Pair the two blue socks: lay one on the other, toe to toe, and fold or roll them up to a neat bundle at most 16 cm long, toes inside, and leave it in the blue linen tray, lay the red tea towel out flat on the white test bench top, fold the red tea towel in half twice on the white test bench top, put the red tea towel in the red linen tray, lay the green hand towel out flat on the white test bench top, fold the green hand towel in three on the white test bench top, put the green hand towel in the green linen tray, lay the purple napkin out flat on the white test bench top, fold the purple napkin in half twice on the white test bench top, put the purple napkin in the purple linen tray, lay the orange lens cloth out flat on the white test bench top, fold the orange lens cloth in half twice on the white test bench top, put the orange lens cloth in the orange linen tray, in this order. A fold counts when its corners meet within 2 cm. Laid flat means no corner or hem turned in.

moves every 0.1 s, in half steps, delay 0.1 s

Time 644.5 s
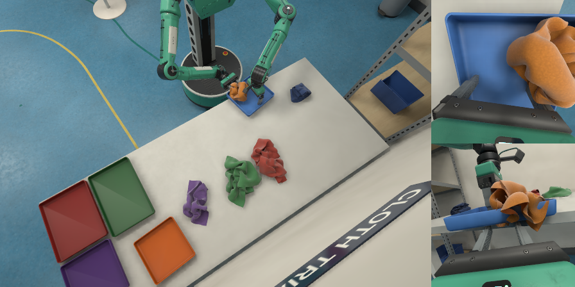C569 R533807459566486426425500433052e426766465 L551802444500600500447500585108e589731528

hold
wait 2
R502498500
R502496500
hold
R500496502
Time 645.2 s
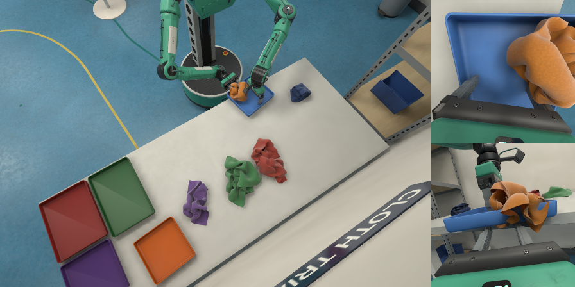C569 R533806458566486426425499433052e426766465 L551802444500600500447500585108e589731528

hold
hold
R500500500
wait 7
R500498500
R500496500
hold
hold
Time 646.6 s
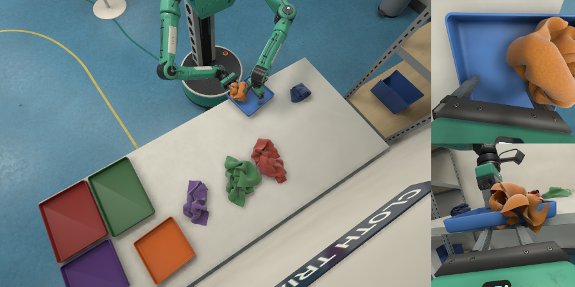C569 R533806458566486426425500433052e425766465 L551802444500600500447500585108e589731528

R500498504500500500490
R498498506500500500480
hold
R498498502498500500490
R500498502
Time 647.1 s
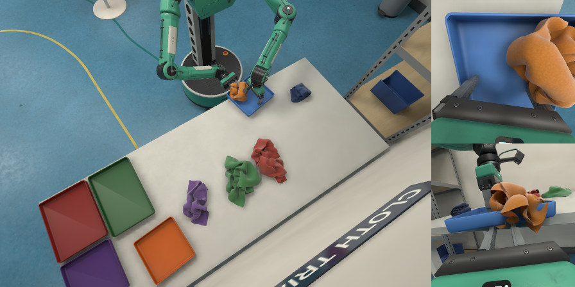C569 R533806459566487426425500433032e425766465 L551802444500600500447500585108e589731528

R502498502500500500491
hold
R500498500500500500494
R500498500
R502496504500500500495
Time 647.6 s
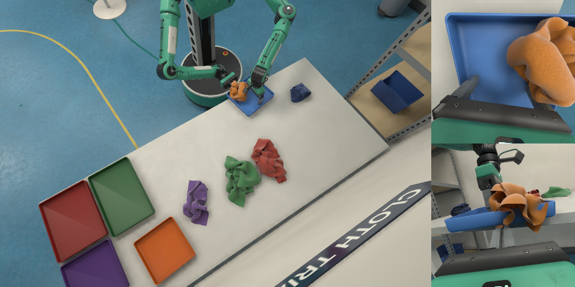C569 R532806459566487426425500434003e425766465 L551802444500600500447500585108e589731528

R500498502
hold
hold
R502496502
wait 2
R500498504
R498498506
R496498508
R494500510
R492500512
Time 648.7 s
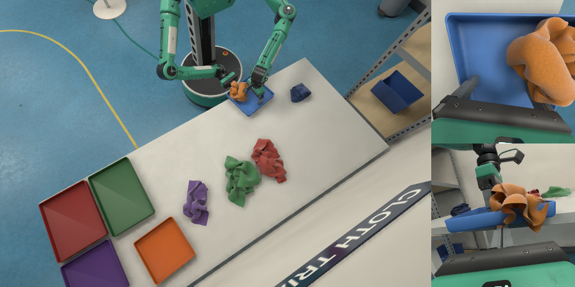C569 R532806459566487426425500434002e425766465 L551802444500600500447500585108e589731528

R492500512
L502514502
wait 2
R494500512
R492500514
R490500516
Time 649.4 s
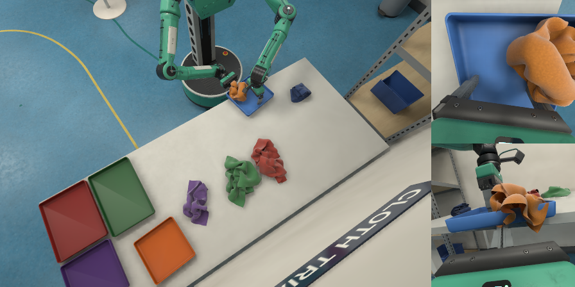C569 R532806460566487426425500434002e424766465 L550802444500600500447500585108e589731528

R488500518e500500500
R488500518
hold
R496500506
hold
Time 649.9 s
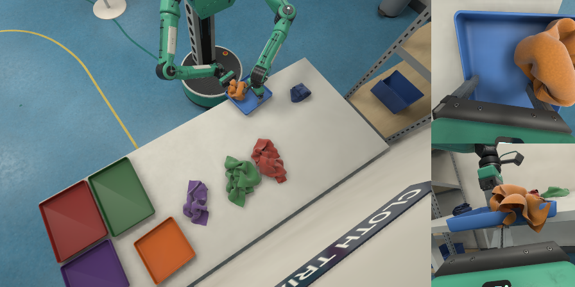C569 R530806462566487426425500434002e424766465 L550802444500600500447500585108e589731528

hold
R496500508
hold
R494500510
R492500512
R492500514
R492500512
R492500512
R492500512498500498500
hold
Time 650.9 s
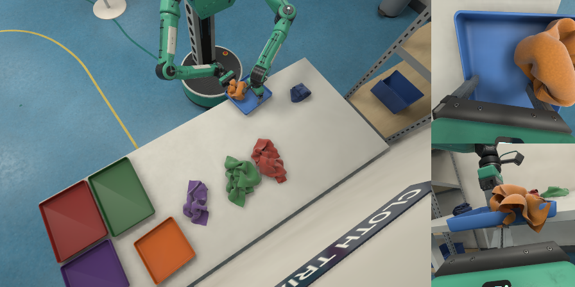C569 R530806462566487426425500434002e423766465 L550802445500600500448500585108e589731528

hold
R492502512502500502500
R492502512506500506500
R492502512512498510500
R492504512516498514500
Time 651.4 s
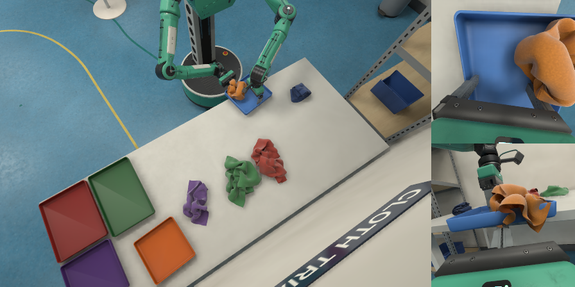C569 R530806462566490425425500434002e423766465 L550802445500600500448500585108e589731528

R492504512516500516500
R492502512516500516500e492482490
R492502512514500514500
R492502512512500510500
hold
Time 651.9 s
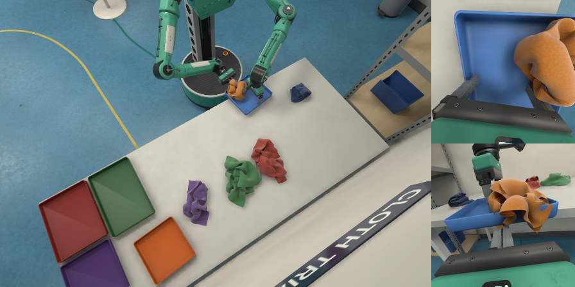C569 R529807463566510425425499434002e420761463 L550802444500600500447500585107e589731528

R494500510
hold
hold
hold
hold
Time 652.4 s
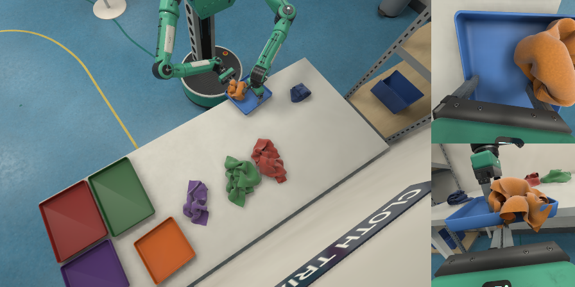C569 R529807464566512426425500434002e420761463 L550802444500600500447500585107e589731528

hold
hold
R498500504504500504500
R498502504508500508500
R496502506512500512500
R496502506516500514500
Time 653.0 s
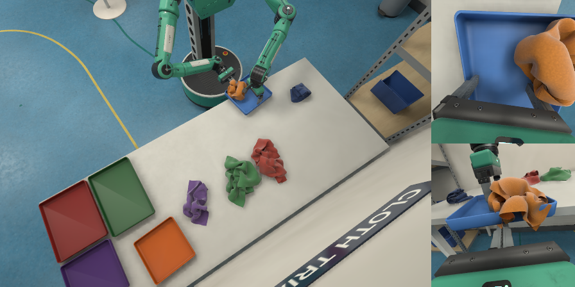C569 R529807464565516426425500434002e419760463 L550802444500600500447500585107e589731528

R496502506518498516500e496476488
R496502508518498516500e498474488
R496500508516500512500
R496500508512500510500
hold
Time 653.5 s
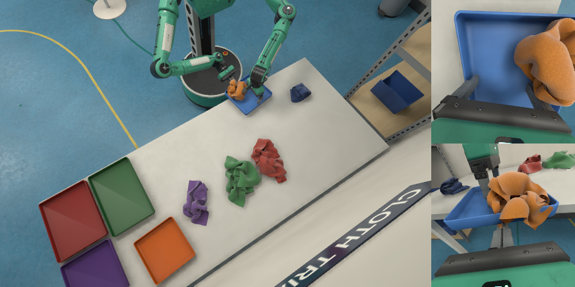C569 R528807464562535430425500434002e419755460 L550802444500600500447500585107e589731528

R496500506
hold
hold
R496500508506500504500
R494498508510500508500
R494498510514500512500
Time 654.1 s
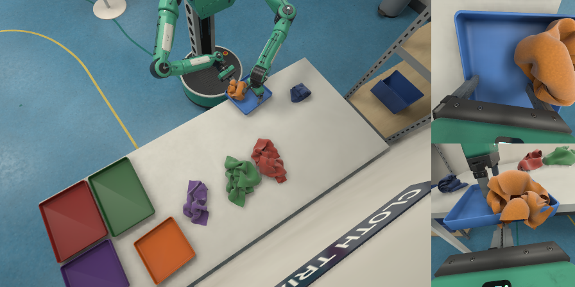C569 R528807465561539431425500434002e419754459 L550802444500600500447500585107e589731528

R494498510518500514500
R492496512518500516500e504474488
R492496512518500516500e504472486
R492496514516500512500e502478490
R496496508512500508500
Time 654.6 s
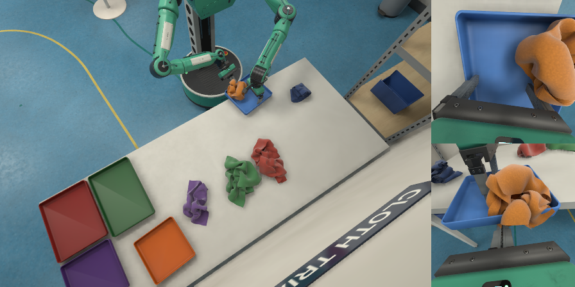C569 R527807466555554437425499434002e419749457 L550802444500600500447500585108e589731528

R496496508506500506500
hold
hold
hold
R496494508506500504500
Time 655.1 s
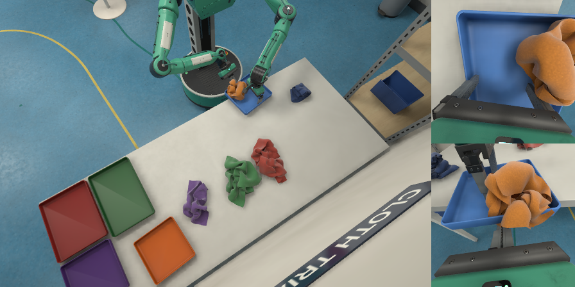C569 R527807466553560440425499434002e420747456 L550802444500600500447500585108e589731528

R496494508510500508500
R496492510514500512500
R494492510516500514500
R494490510518500516500
R494490512518500516500
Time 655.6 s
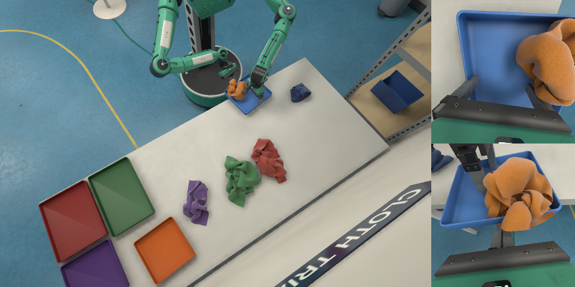C569 R526807466547570446425500434002e421744455 L550802444499600500447499585108e589731528

R496490510516500512500e508472490
R496490510512500510500
hold
hold
hold
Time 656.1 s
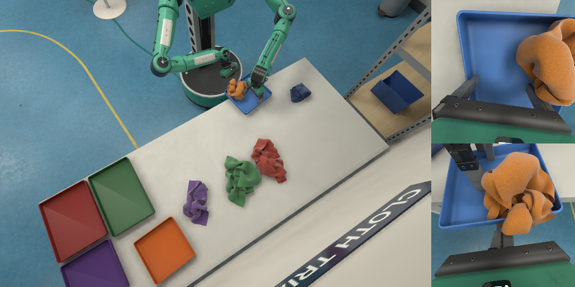C569 R526806467541578453425500434002e423740453 L550802444499600501447498585107e588731528

hold
hold
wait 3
R500492504504500502500
R500490504508500506500
R498488504510498510500
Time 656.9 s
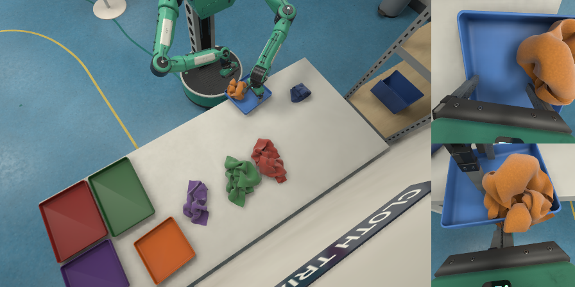C569 R525806468539581455425500434002e423739453 L550802444500600500447500585108e589731528

R498486506514500512500
R498486506516500514500
R498486506516500514500
R498484506512500510500
R498486506510500508500
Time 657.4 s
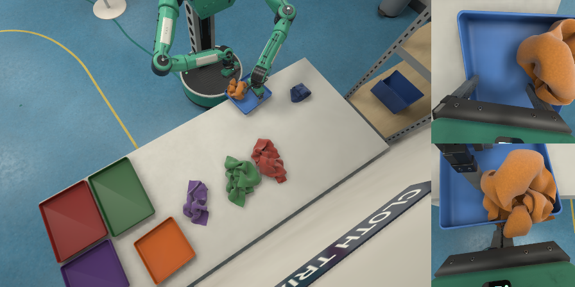C569 R525805468529590467425500434002e425735452 L550802444499600501447498585108e588731528

hold
R500488504
hold
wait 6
R500488504502500502500
R498486504504500504500
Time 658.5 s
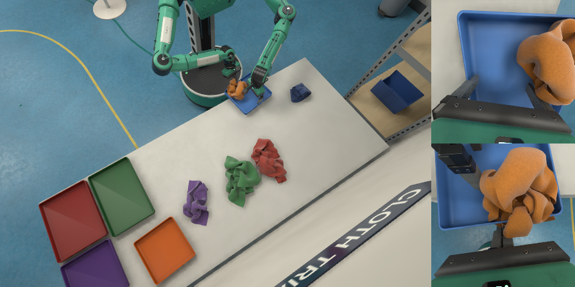C569 R525805468527592470425500434002e426734452 L550802444498600502447498585108e588731528

R498482504508500508500
R498480504510500510500e510478494
R500478504512500510500e512478494
R500478504512500508500e510482496
R500478504508500506500
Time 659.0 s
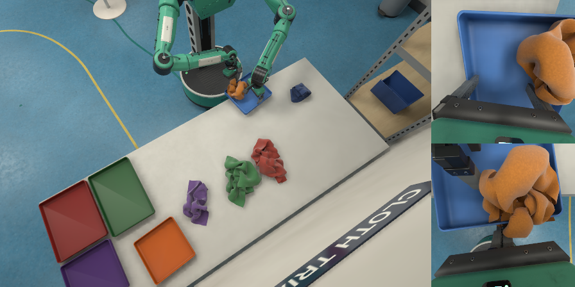C569 R524804469520595477425499434002e428731451 L550802444497600503447496585108e588731527

R500478504506500504500
hold
hold
R500484502500500500500
hold
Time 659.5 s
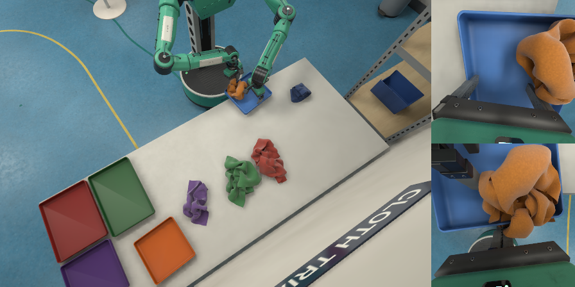C569 R524803469516597482425500434002e429730450 L550801444497600504447495585108e588731527

hold
hold
hold
hold
hold
R502482502
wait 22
L508524500488498490500
L508524500486498490500
L508526498484500488500
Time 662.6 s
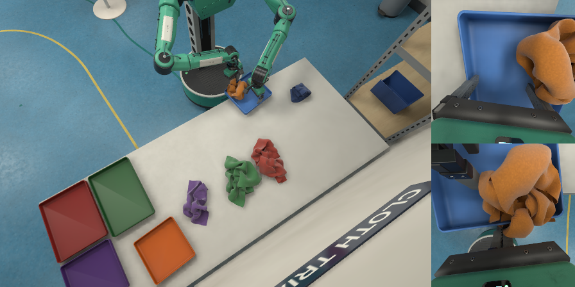C569 R524803469515597483425500434002e429730450 L550801444497600503447496585108e588731527

R502482502 L508528498480500486500
L508530498480500486500
L508528498482500488500
L508528498
hold
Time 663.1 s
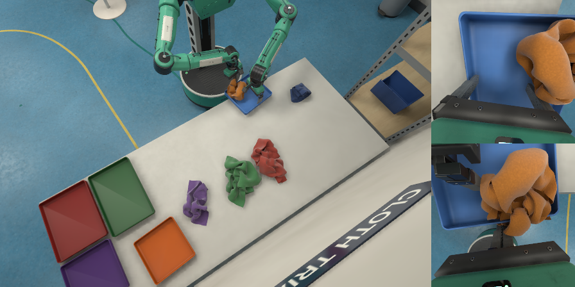C569 R523803469515597483425500434002e429730450 L550802444501600497447503585108e590731528

hold
hold
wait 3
R498496502
R498494502
R498492502
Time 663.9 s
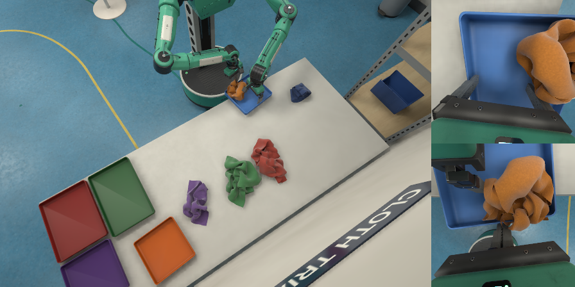C569 R524800469517597482425500433002e429729450 L551802444501600497447504585108e590731529

R500496502
R500494502
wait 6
R498494502
R498492502
R498488502
hold
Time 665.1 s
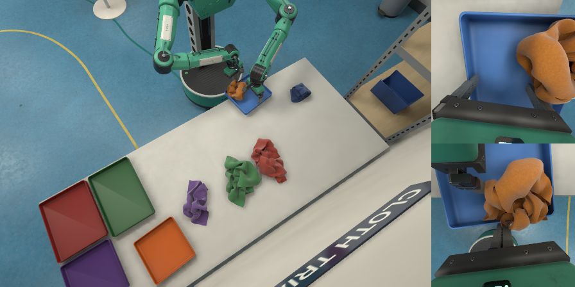C569 R524800469516597482425500433002e429728450 L551802444501600497447503585108e590731529

R500488504
hold
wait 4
R498486504
R498484504
R500482504
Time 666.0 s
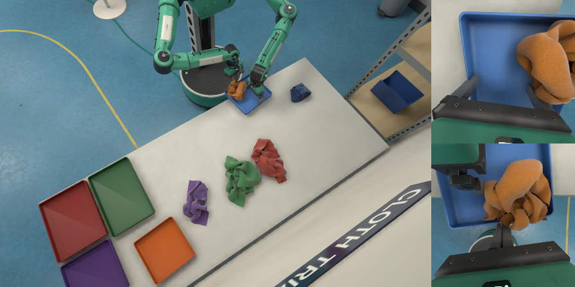C569 R524799468516597482425500434002e429728450 L551802444501600497447503585108e590731529

R500486502
R502488502
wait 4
R500486502
R500484502
R502482502
R502480502
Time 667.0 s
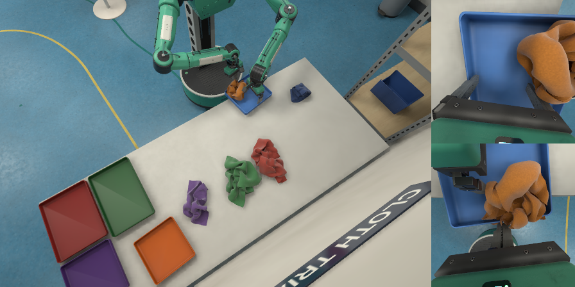C569 R524798469516597483425500434002e429728450 L551802444501600497447503585108e590731529

hold
hold
hold
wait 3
R500480502
R500478502
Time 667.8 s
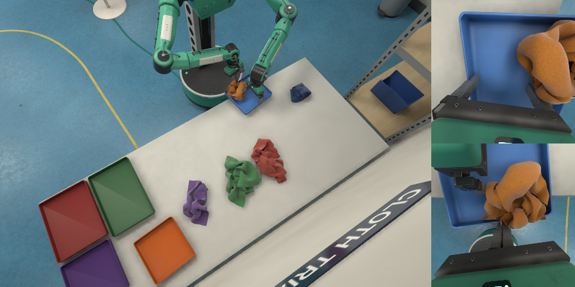C569 R524798469516597483425500434002e429728450 L551802444501600497447503585108e590731529

R498484502
R500498500
hold
hold
hold
R502498500
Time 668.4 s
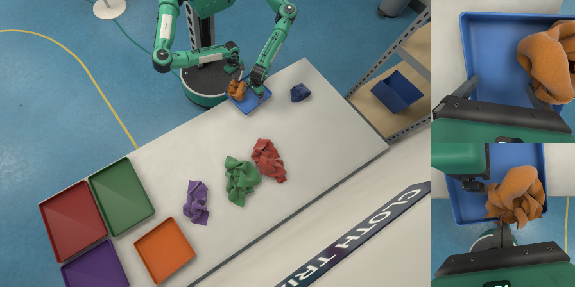C569 R524794469516597482425500434002e429726450 L551802444501600496447504585108e590731529

R502494500
R502492500
R500494500
hold
hold
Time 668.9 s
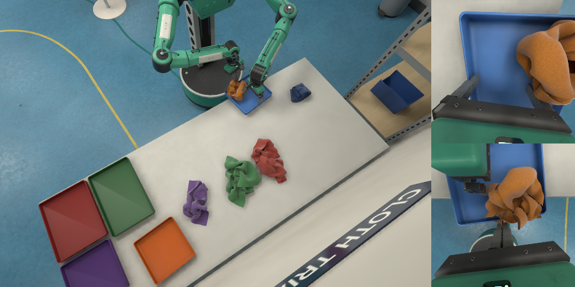C569 R524793469516597482425500434002e429726450 L551802444501600496447504585108e590731529

hold
R502496502
R502494502
R502494500
R502494500
hold
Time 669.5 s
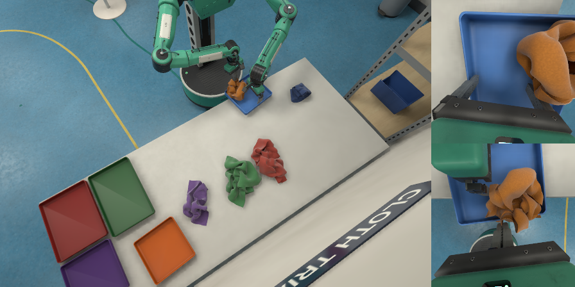C569 R524792469516597482425500434002e429725450 L551802444501600496447504585108e590731529

hold
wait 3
R500496500
R502494500
R502494500
R502494500
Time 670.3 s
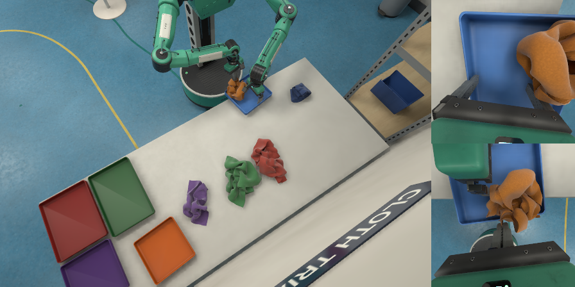C569 R524791469516597482425500434002e429725450 L551802444501600496447504585108e590731529

hold
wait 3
R500498500
R500494500
R502492500
R502494500
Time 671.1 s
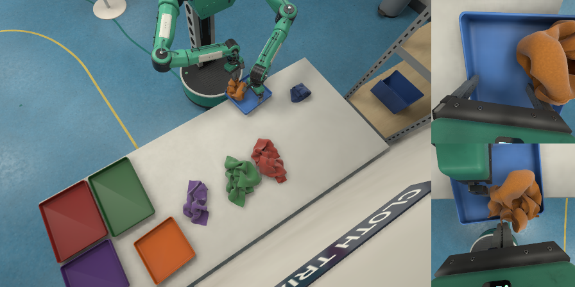C569 R524790468516597482425500433002e428724450 L551802444501600496447504585108e590731529

R502494500
hold
R500496500498500500500
hold
hold
hold
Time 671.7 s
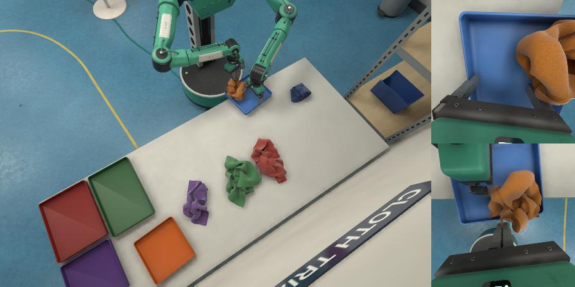C569 R524790468516597482425500433002e429724450 L551802444501600497447504585108e590731529

R502492500
R502490500
R502490500
R500488500
R500488500
hold
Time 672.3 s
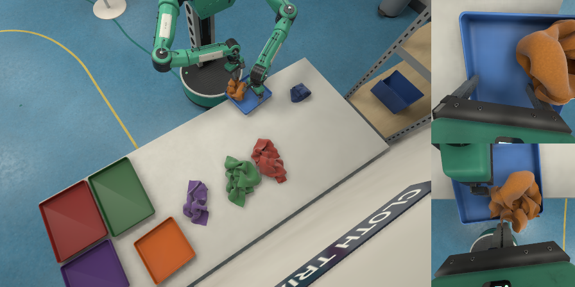C569 R525789468516597483425500433002e429724450 L551802444501600497447504585108e590731529

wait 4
R500488502
R500484502
hold
R502482500 L504526500490500492500
hold
hold
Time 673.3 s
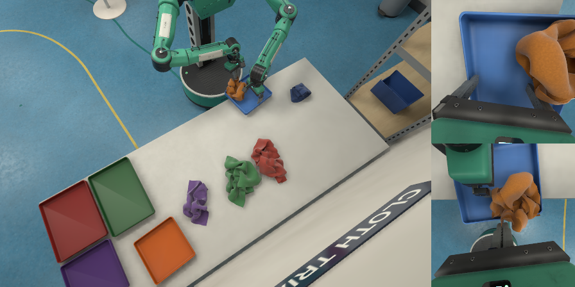C569 R525788468516597482425500433002e429723449 L551802444502600496447504585108e590731528

R500494502
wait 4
R500492500
R500490500
R500488500
R502486502e500488498
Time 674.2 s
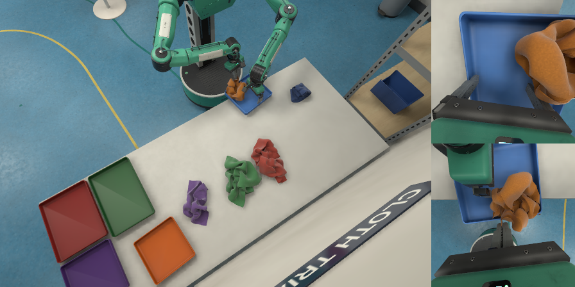C569 R525787468516597482425500433002e429723449 L551802444502600497447504585108e590731528

hold
hold
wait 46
R500488502
R498484502
R498482504
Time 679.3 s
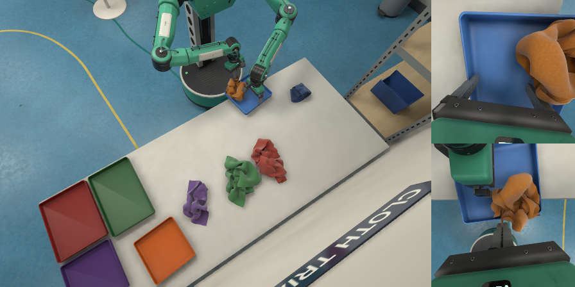C569 R525787468516597482425500433002e429722449 L551802444502600497447504585108e590731528

R500482504
hold
hold
R500480504
R500478504
R498478506
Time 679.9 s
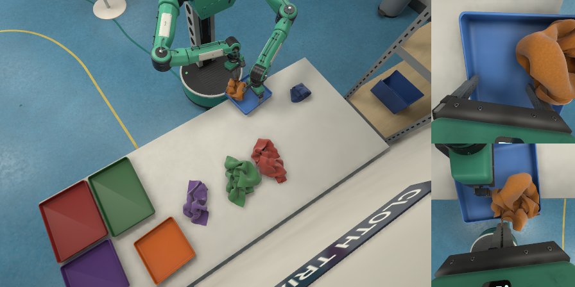C569 R525786468515597482425500433002e429721449 L551801444501600497447503585108e590731528

R498478506
hold
L506530500
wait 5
R500480504
R500476506
R500474506
